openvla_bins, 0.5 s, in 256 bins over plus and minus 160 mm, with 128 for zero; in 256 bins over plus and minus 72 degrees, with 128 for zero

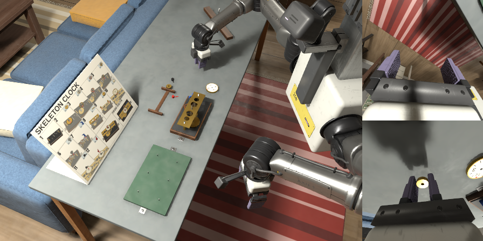R 93 -280 1593, 0 61 79, 45 71 -54, 25. L 197 193 934, 0 60 80, -13 -79 60, 94. Base. Camera 1946, 0 -60 -80

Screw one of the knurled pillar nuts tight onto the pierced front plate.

125 153 92 129 99 90 47 128 128 128 128 128 128 255 128 128 128
